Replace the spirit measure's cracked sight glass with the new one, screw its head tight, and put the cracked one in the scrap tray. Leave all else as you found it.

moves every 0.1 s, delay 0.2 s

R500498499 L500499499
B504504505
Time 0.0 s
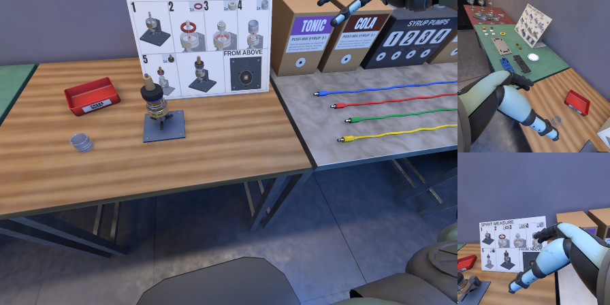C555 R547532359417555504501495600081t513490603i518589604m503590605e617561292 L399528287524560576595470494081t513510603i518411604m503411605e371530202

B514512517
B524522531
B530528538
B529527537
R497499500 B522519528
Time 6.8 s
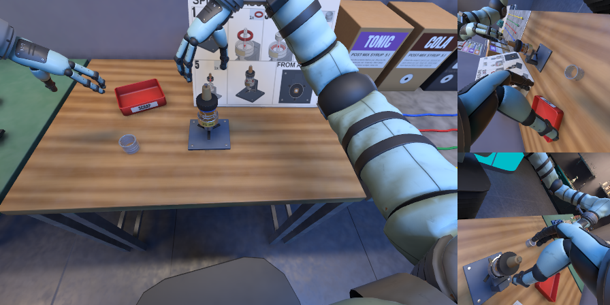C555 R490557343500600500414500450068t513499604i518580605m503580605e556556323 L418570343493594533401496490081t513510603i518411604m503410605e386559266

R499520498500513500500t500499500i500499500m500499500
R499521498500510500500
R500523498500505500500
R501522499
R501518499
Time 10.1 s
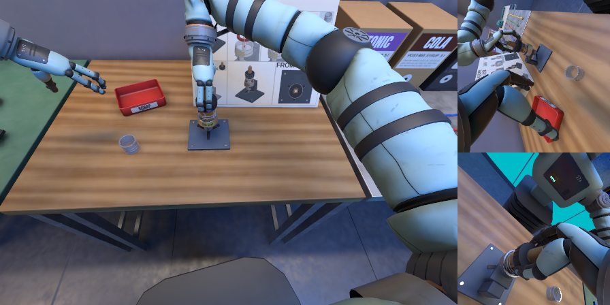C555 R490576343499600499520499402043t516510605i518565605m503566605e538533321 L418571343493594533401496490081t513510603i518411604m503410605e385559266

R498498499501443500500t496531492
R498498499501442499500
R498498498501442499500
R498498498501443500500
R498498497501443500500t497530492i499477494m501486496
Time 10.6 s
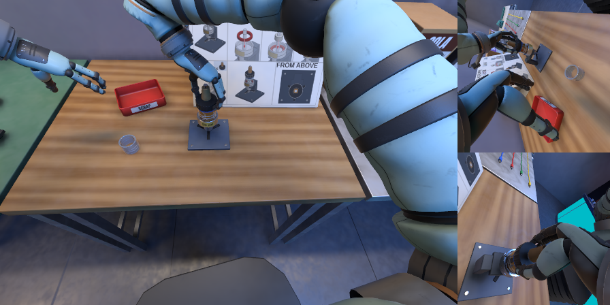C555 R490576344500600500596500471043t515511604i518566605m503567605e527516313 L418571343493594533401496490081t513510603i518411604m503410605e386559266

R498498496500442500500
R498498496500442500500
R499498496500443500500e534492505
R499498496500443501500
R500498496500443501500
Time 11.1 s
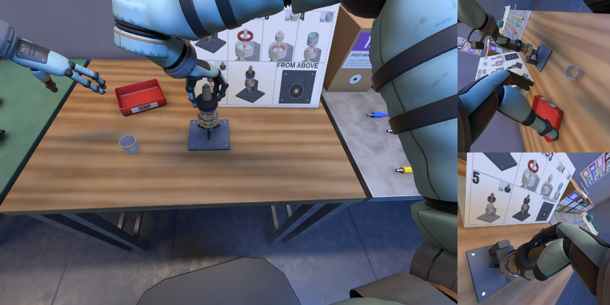C555 R489575344500600500569500572043t512511604i519566605m503568605e542506313 L418571343494594533401497490081t513510603i518411604m503410605e386559265

R501498496500443501500
R501498496500443501500
R502498496500443500500t502531492m501485496
R502498497500443500500
R502498498500445501500
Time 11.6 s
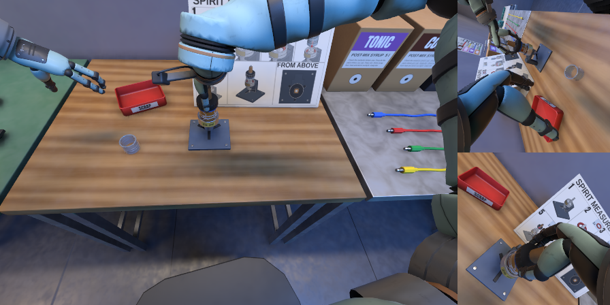C555 R489575343501600500468500595043t510511604i519566605m504568605e568509315 L418570343494594533401497490081t513510603i518411604m503410605e386559266

R502498499500464502500t504531492i498479495
hold
R501498499500498501500
hold
Rt502526495i498483497m500489498
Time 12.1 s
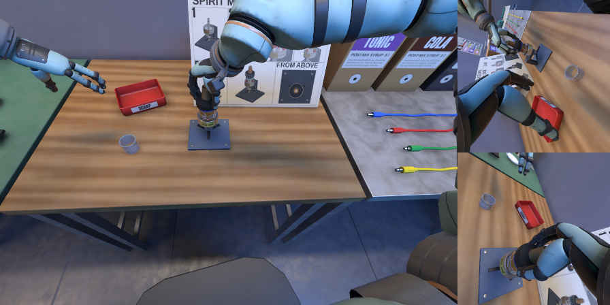C555 R489575343500600500424500565043t512510604i519565605m504567605e579514315 L418570343493594533401496490081t513510603i518411604m503410605e386559266

Rt501510499i499493499m500496499
R501498499500501500500t500499500i501500500m500501500
Rt500499500i501501500
Rt500499500i500502500m500502500
R501498499500501500500t500499500i500502500m500502500
R501498499500505500500t500495500i499505500m500505500
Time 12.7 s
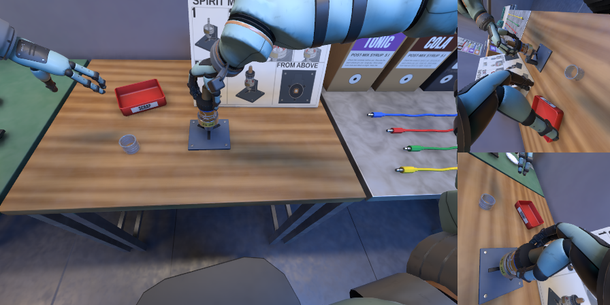C555 R489575343500600500425500566048t512508604i519567606m504569605e578514315 L418570343493594533401496490081t513510603i518411604m503410605e386559266

R501499499500524500500t501492500i499509500m500509500
R500499499500546500500t501494500i499507500m500506500
R499498499500556500500t501498500m500502500
R499498500500558500500
R500499500500558499500m499499500
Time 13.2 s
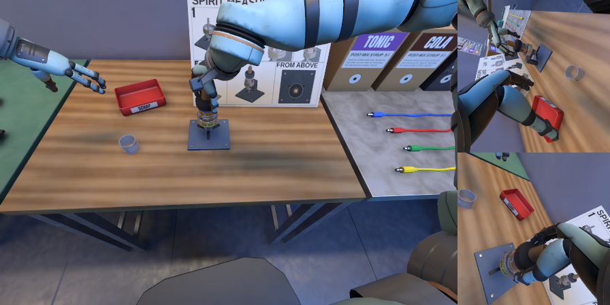C555 R489575343499600499464501593063t512501604i518576606m504577606e567509315 L418570343493594533401496490081t513510603i518411604m503410605e385559266

R501498500501558499500
R501498499501558499500
R501499499500558499500
R502499499500558499500
R502499499500558500500
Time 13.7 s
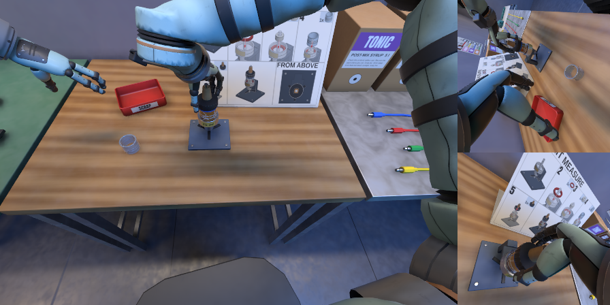C555 R489575344499600500567501574062t513502604i518576606m503576606e541506313 L418571343493594533401496490081t513510603i518411604m503410605e386559266

R502499499500557500500
R503499499500557500500e477523502
R503499498500557500500 Le503503503
R503499498500556500500
R502500498500556500500
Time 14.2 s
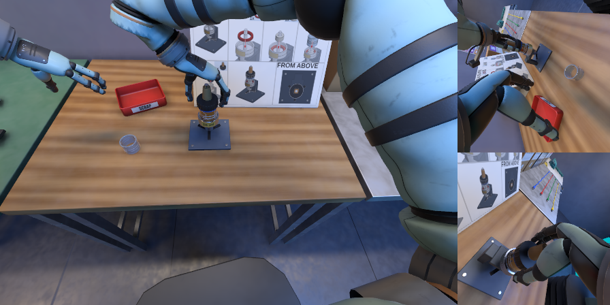C555 R490576344499600500596501471062t513502604i518576606m503576606e528517313 L418571344493594533401496490081t513510603i518411604m503410605e387560266

R502498498500557500500e513519512
R503500497499556501500
R504500497500556501500
R504500498500557501500
R502499498500557501500
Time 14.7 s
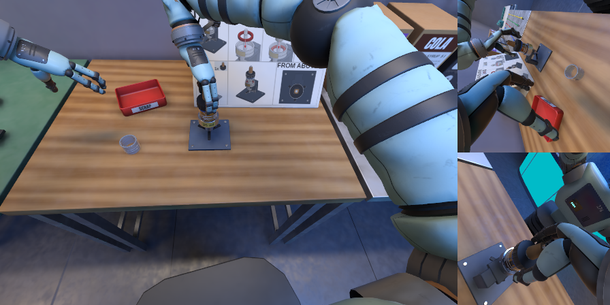C555 R490575344500600500519500402062t513502604i518576606m503576606e541528321 L418571343494594533401497490081t513510603i518411604m503410605e387560266

R501498498500558502500
R500498498500555502500
R500497498500535503500
R500497498500513503500
hold
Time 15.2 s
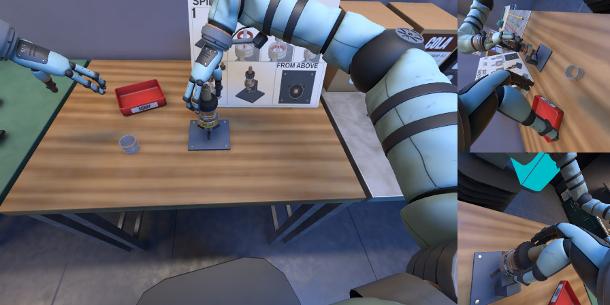C555 R490576343501600500425501434062t513502604i518576606m503576606e567540323 L418571343493594533401496490081t513510603i518411604m503410605e386560266

hold
Rt500502500i500499500m500498500
Rt500508500i500493500m500492500
Rt500502500i500499500m500499500
Rt500512500i500493500m500497499
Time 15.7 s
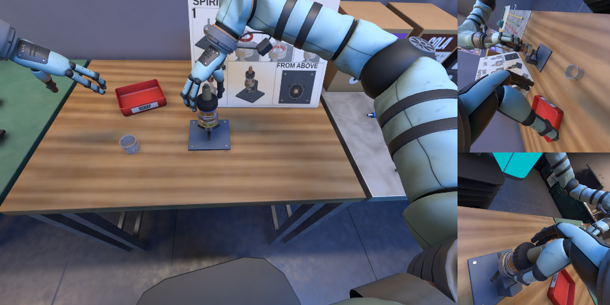C555 R490575343499600499421499438060t513503604i518576606m503575606e569540323 L418571343493594533401496490081t513510603i518411604m503410605e386560266

Rt500503500i500498500m500496500
Rt500499500i500496500
Rt500500499i500499500m500498500
Rt500513499i500492499m500498499
Rt501525496i499485498m500494498
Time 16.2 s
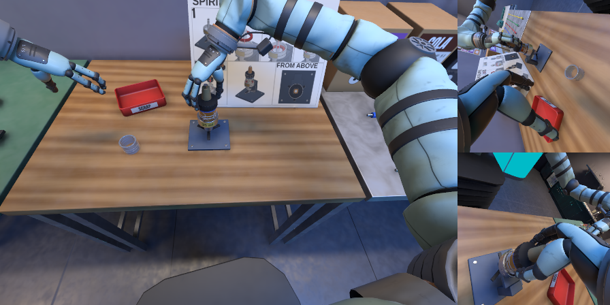C555 R490575343499600500421499438049t513507604i518569606m503568605e568540323 L418571343493594533401496490081t513510603i518411604m503410605e386560266

Rt502532493i499481496m500492498
R500498498500497500500t502529494i499483497
R500499498501478499500i499482497m501490499
R500499499501455499500t502524496i500485498m501492499
R500499499501444499500t502519497i500488498m501494499
R500499499501442500500t502515498i500491499m500496499
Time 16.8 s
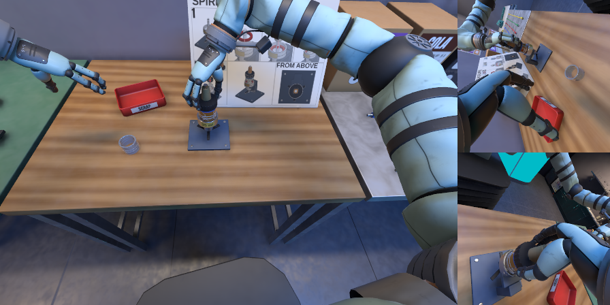C555 R490575343500600500439500421044t512510604i517567605m503567605e559536323 L418571343493594533401496490081t513510603i518411604m503410605e386560266

R500499499500442499500t501511499i499493499m500497500
R500499499501441499500t499509499i499494499
R500498499502442499500
R500498499501442499500t498513499i500490499m501495499
R500499499501441499500t498516498i500487499m501494499
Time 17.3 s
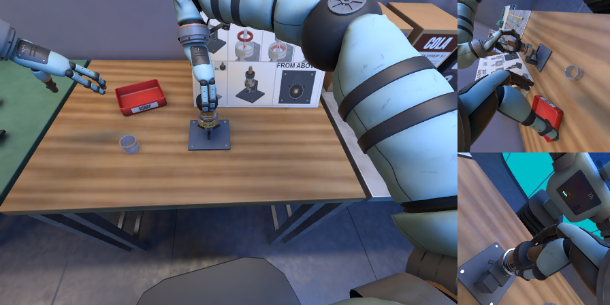C555 R490575344499600500543501410046t515510604i517569605m503568605e530522316 L418571343493594533401496490081t513510603i518411604m503410605e386560266

R500498499501441499500t498516498m501493499
R500498499501441499500
R500499499501442500500i499486498
R500499499501442500500t500515498e524483501
R500498499501441500500
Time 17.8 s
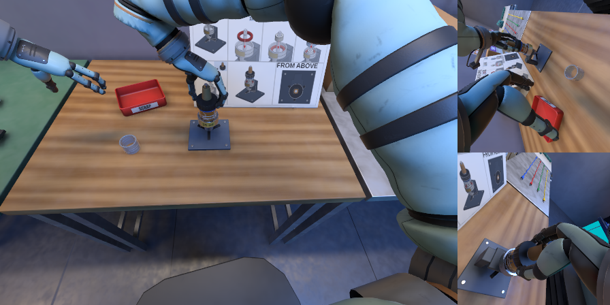C555 R489575344500600500600500499045t512511604i518569605m503568605e530510311 L418571344494594533401496490081t513510603i518411604m503410605e386560266

R499498499500441500500t501514498i500488498
R499499498500442500500
R499498498500443500500e546498506
R499498498500443500500
R499499498500443500500t504514499i499489499m500493499
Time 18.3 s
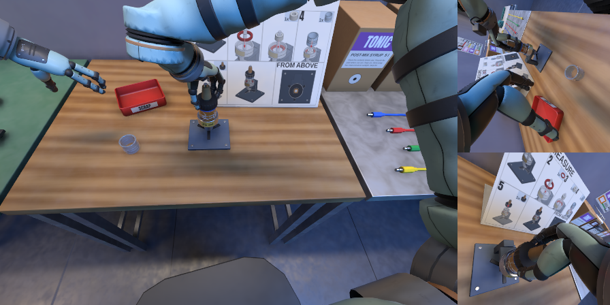C555 R489575344500600501544499590045t511511604i518568605m503568605e550503313 L418570343494594533401496490081t513510603i518411604m503410605e386560266

R500499497500443500500
R500498497499442500500
R500499497499445500500
R499498498501465501500
R499498498501487501500t503516498i500488499
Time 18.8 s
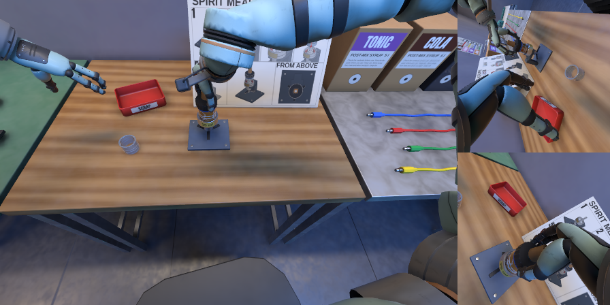C555 R489575343501600500440500580045t512510605i517568605m502568606e575510314 L418571343493594533401496490081t513510603i518411604m503410605e386560266

hold
hold
Rt502513499i500492499m501496499
R499499498499501500500t501505500i500497500m500498500
R499499498499502500500t500499500i500501500m500501500
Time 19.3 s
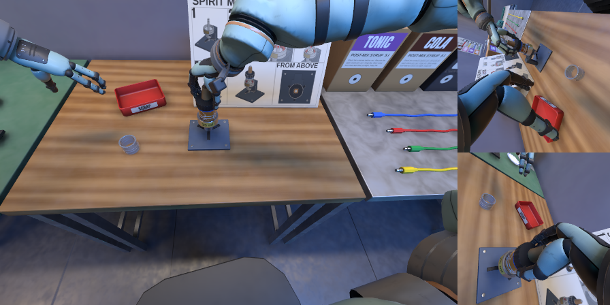C555 R489575343500600501424499565045t512510605i517567606m502567606e578512314 L418571343493594533401496490081t513510603i518411604m503410605e386560266

R499499498500508500500t500499500i500501500m500501500
R499499498500528500500t501498500i500502500m500502500
R499499499499548500500t501498500i500502500m500502500
R499499500500557500500t501495500i500506500m500506500
R500499501501559500500t500495500i500508500m501508500
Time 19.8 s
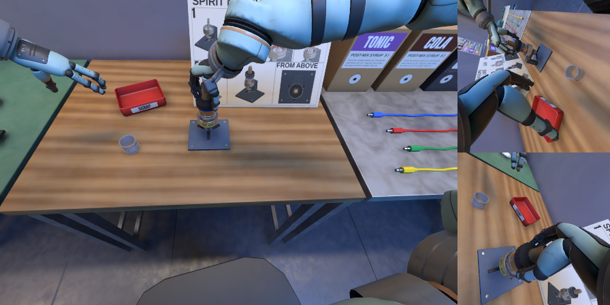C555 R489575343500600500445500584050t512507605i517570606m502570606e571508314 L418571343493594533401496490081t513510603i518411604m503410605e386560266

R501498501501559500500i500506500m501506500
R502498500501559500500t500498500i500502500m501502500
R501498500501559499500
R501498500501559499500t501500500
R502498499501559500500
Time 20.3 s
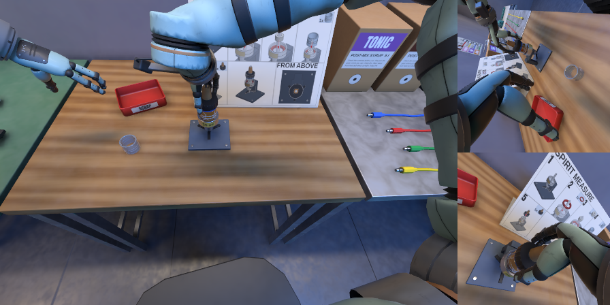C555 R489575344499600500549501587063t512502605i517577606m503577606e544504313 L418571344493594533401496490081t513510603i518411604m503410605e386560266

R502498499501559500500
R502498499501558500500
R502499498500557500500
R503499498500557500500
R503499498500557500500
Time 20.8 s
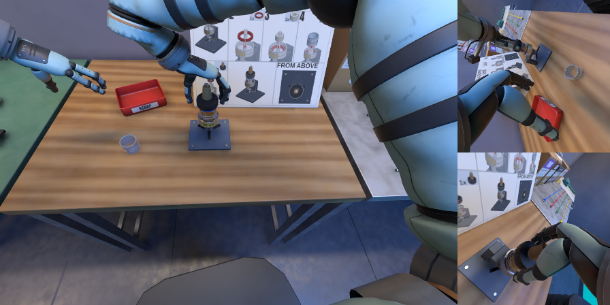C555 R489575344499600501600501493062t513502605i517577606m504577606e527512311 L418571343493594533401496490081t513510603i518411604m503410605e387560266

R503499498500557501500e506526513
R502500498500556501500
R503500498500556501500
R504500497500557501500
R503499497500557501500
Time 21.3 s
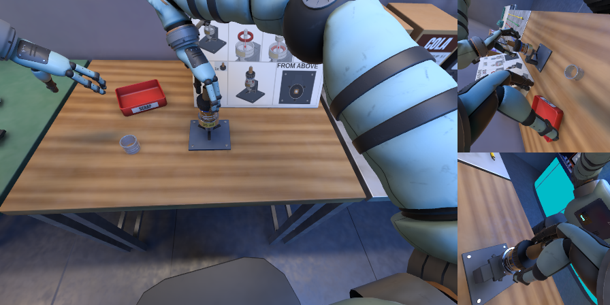C555 R489575344500600501538501408062t513502605i517577606m504577606e535525318 L418571343494594533401496490081t513510603i518411604m503410605e387560266

R502498498500557502500e556531512
R501498498500558502500
R501498498500554502500
R500497498500533503500 L501498499
hold
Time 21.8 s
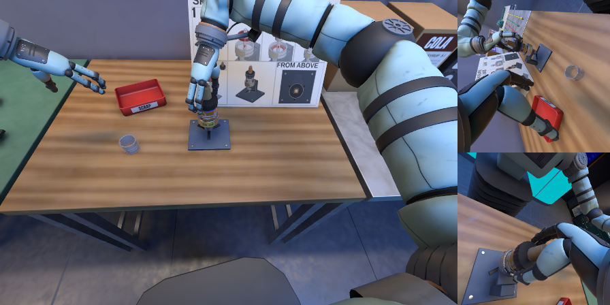C555 R490575343502600501435502424062t513502605i517577606m504577606e565539323 L418570343494594533401496490081t513510603i518411604m503410605e386560266

R499498498501501501500
hold
hold
Rt500501500m500498500
Rt500507500i500494500m500492500
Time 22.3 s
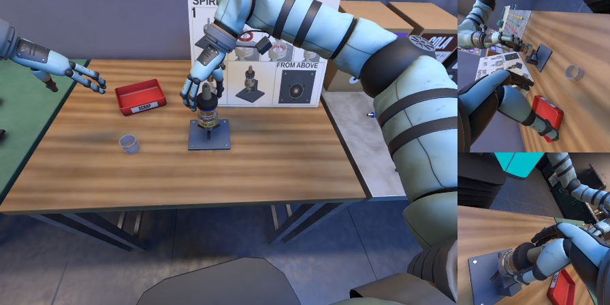C555 R489575343500600501422501438062t513502605i517577606m504577606e568540323 L418571343494594533401496490081t513510603i518411604m503410605e386560266

Rt500510500i500490500m500490500
Rt500504500m500495500
Rt500498499i500498499m500496499
Rt500501499i500500499
Rt500514499i500493499m500495499
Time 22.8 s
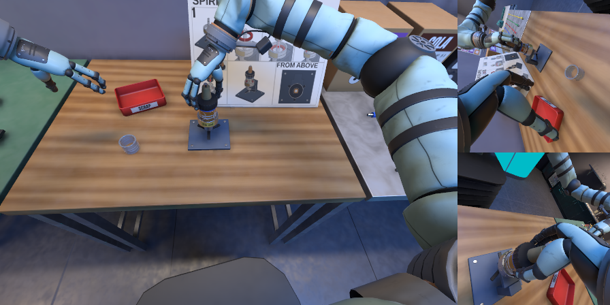C555 R489575343500600501422501437050t513506604i517568605m504568605e568540323 L418571343493594533401496490081t513510603i518411604m503410605e386560266

Rt501527496i500484498m500491498
R501498499500496500500t502532493i500481496m500489497
R501499499500475500500t502529494i500484497
R501499499500453499500t501525495m500489498
R500499499500444499500t501520497i499487498m501491499
R500499499500442499500t500515498i499490499m501493499
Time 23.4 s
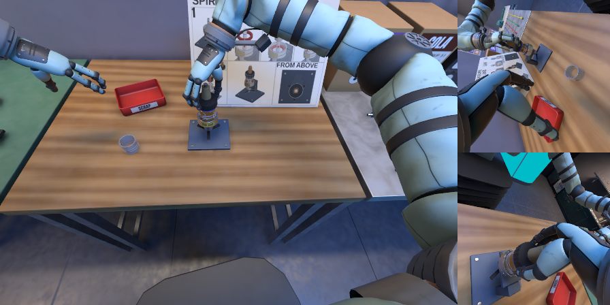C555 R490575343500600501442500419044t513510604i518566605m503566605e558536323 L418570343493594533401496490081t513510603i518411604m503410605e386560266

R500499500501442499500t499512499i499493499m501494499
R500499500501442500500t498509499i500495499m500495499
R500499500501442499500t497506500i500495500m500496500
R500498500501442499500t497507500i500494500m500494499
R500498499501441499500t497510499i499491499m500493498
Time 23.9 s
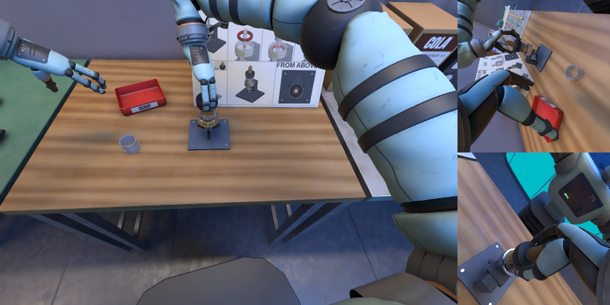C555 R490575344499600500546501411045t515510604i518568605m503567605e529522316 L418570343493594533401496490081t513510603i518411604m503410605e386560266

R500499499501441499500t498513498i499488498m500491498
R500499499501441499500t498516498i499486498m501490498
R499498499501441500500m501490498
R499498499501441500500t499515498i500488499e524483501
R499499498501442500500t499514498i500489499m500491498
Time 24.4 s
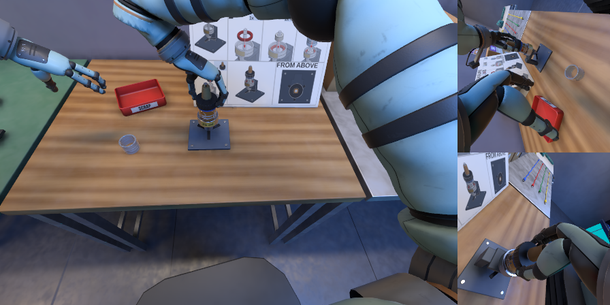C555 R490575344500600500600500502045t514510605i517568605m503567605e530509311 L418571343493594533401496490081t513510603i518411604m503410605e386560266

R499498498500442500500t499513498i500490499
R499498498500441500500t500512499m501492499
R499499497500442500500t500511499e547501507
R500499497500442500500t501511499i499491499
R500498497499442501500m500491498
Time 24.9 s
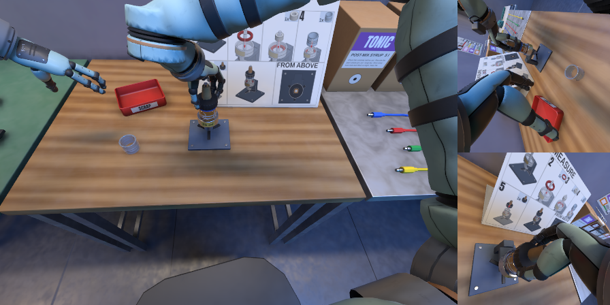C555 R489575344500600500542499591045t512510604i518567605m503568606e551503313 L418571343494594533401496490081t513510603i518411604m503410605e386560266

R500499496499442501500t502511499m500492498
R501499496500442501500
R501498497500447501500
R501498498500468501500
R501498498500489501500
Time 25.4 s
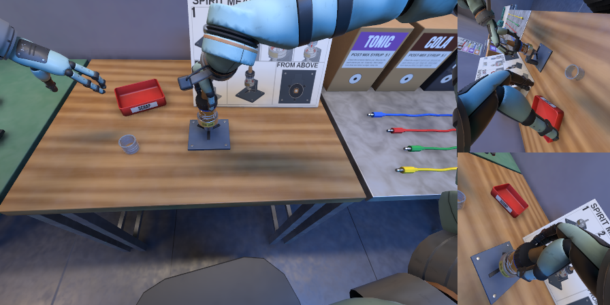C555 R489575343501600500437500578045t512510604i517567605m503567606e576511313 L418570343493594533401496490081t513510603i518411604m503410605e386560266

Rt501513499
hold
Rt501510499i500493499m501494499
Rt500503500i500498500m500498500
R500499498499502500500t500499500i500501500m500501500
R500499498499504500500t500498500i500501500m500501500
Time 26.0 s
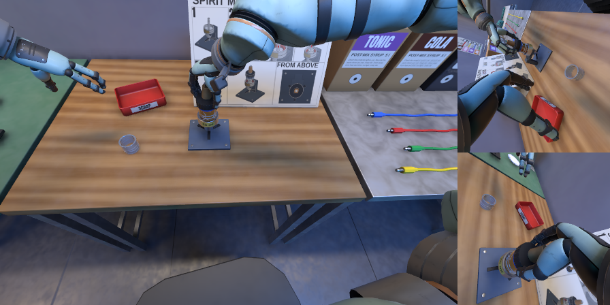C555 R489575343500600501423499564045t513510604i517567605m503567606e578512314 L418570343493594533401496490081t513510603i518411604m503410605e386560266

R500499498500508500500t500498500i500502500m500502500
R500499499500527500500t500497500i500502500m500502500
R500499499499547500500t500495500i500506500m500506500
R500498500500556500500t500495500i500507500m500508499
R500498500500559500500i500505500m500506499
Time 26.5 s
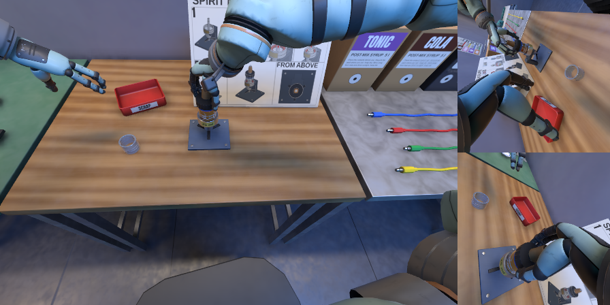C555 R489575343500600500446500584052t512506605i517571605m503571606e571508314 L418570343493594533401496490081t513510603i518411604m503410605e386560266

R500499500500559500500m500502500
R501498501501558499500
R502498500501559499500
R502499499500559499500
R502498499500558499500
